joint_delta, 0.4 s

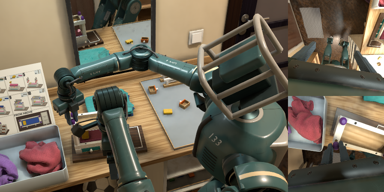R joints 94 37 -94 63 -87 90 78, 589 -290 212, 1 0 -100, -79 -61 0, 18. L joints 111 26 -73 93 -68 115 -106, 406 95 435, 0 0 -100, 0 -100 0, 110. Torso joints 406. Base. Camera 349 737 1205, -3 -76 -65, -100 6 -1

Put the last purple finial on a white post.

R488499499492499491493491
